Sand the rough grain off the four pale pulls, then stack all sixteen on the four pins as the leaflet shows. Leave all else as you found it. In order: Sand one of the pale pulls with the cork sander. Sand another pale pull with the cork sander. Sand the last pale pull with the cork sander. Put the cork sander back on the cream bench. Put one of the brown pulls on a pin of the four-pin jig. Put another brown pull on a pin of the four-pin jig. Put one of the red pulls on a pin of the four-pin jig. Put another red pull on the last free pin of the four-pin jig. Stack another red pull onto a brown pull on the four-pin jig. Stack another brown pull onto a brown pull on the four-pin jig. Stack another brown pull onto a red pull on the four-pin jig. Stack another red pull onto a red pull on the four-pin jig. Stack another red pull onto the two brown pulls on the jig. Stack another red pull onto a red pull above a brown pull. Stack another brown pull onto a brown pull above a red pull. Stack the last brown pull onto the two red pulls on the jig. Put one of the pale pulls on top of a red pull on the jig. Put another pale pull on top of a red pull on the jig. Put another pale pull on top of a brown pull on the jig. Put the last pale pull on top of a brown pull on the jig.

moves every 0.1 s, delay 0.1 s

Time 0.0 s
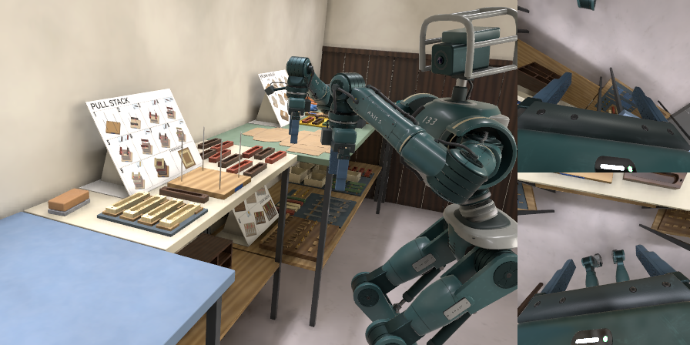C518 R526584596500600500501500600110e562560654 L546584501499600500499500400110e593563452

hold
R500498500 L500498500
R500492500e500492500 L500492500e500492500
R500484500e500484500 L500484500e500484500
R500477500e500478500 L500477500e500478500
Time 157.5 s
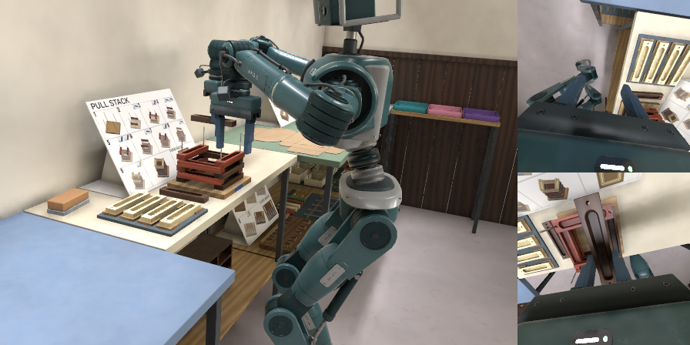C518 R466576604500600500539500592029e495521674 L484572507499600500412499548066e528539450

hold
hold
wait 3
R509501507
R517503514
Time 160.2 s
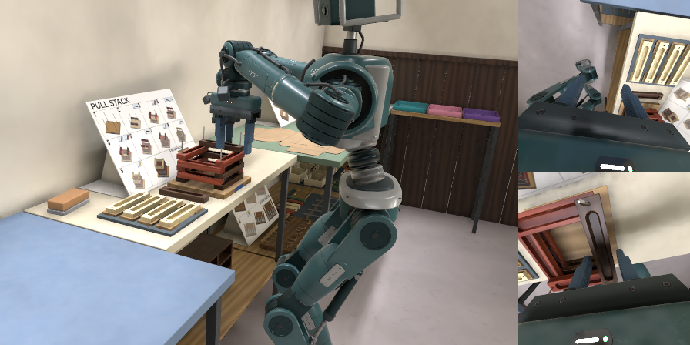C518 R473598610501600500538500592044e497531680 L484572507499600500412499548066e528539450

R502482502 L491510512500511500500
R505478510500503500500 L487514518500516500500
R510480520500506500500 L485516521501518501500
R515481530500509500500 L483519525501519501500
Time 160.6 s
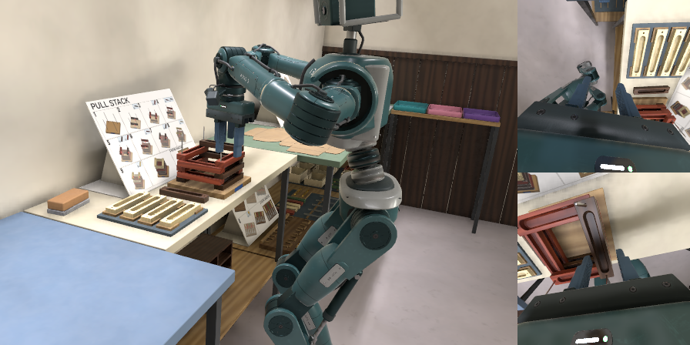C518 R474591612500600499541500591044e498528682 L480576513499600500421499562045e522539451

R519483537501511500500 L481521527501520501500
R521484542500512500500 L479523529500520501500
R523484545500513500500e543495536 L477523531500520501500e466507520
R525484547500514500500 L477524532501520501500
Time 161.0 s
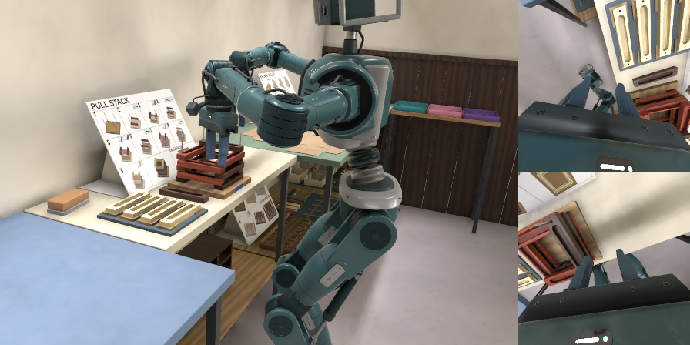C518 R482584628500600499555501584044e510526695 L472585524499600501442498582045e510543457

R526485549501515499500 L477524532501520501500
R526486549501515499500 L477525532501520500500
R525487548501514499500 L476525533501519501500
R525488546500514500500 L476525533501519501500
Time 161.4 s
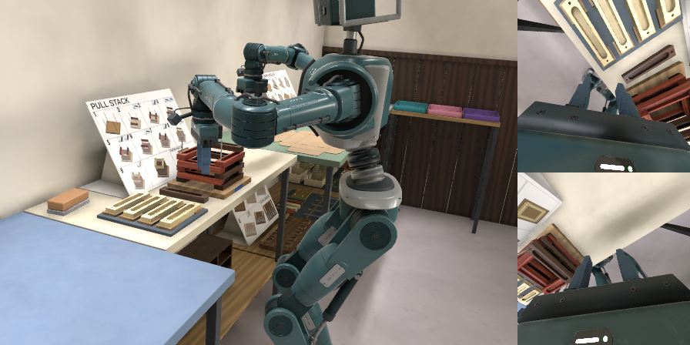C518 R493577648500600499571500570044e532527709 L462595537499600502468497595045e496547467

R524489544500513500500 L477525532501520501500
R520490540501512499500 L478523531501520501500
R518491535501510499500 L478523530502520500500
R513493526501507499500 L479522528502520500500
